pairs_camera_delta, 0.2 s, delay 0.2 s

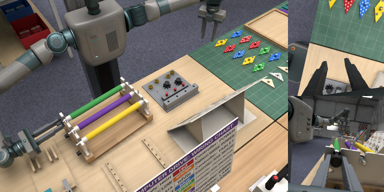R -394 133 1138, 78 -51 37, 62 57 -53, 28. L 350 -321 1354, 6 64 76, 86 36 -37, 45. Base. Camera 1902, -6 -65 -76

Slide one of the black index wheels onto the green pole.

R: position x=+3 y=-1 z=+1 grip=-28 | L: position x=+0 y=+0 z=+0 | base forward=+0 left=+0 turn_left=+0.0
